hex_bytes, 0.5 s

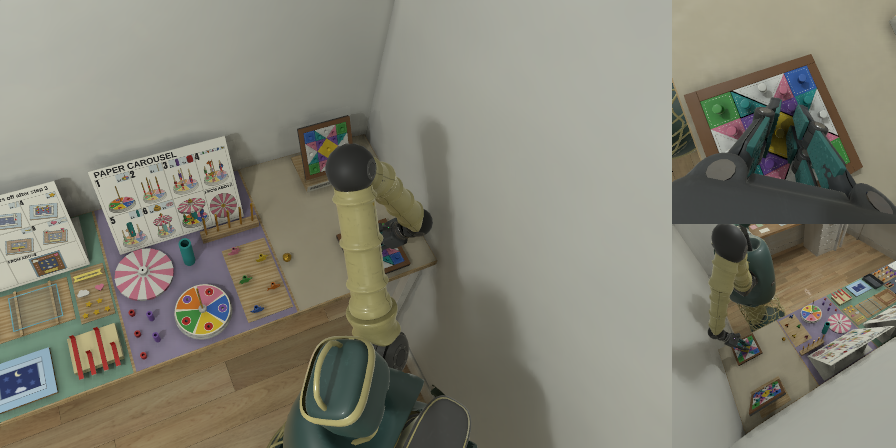R 276 1604 895, -49 86 12, 24 0 97, 19. Base. Camera 2452, 8 85 51, 100 -10 0

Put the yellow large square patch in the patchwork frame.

84D80C775800800800D41800800800
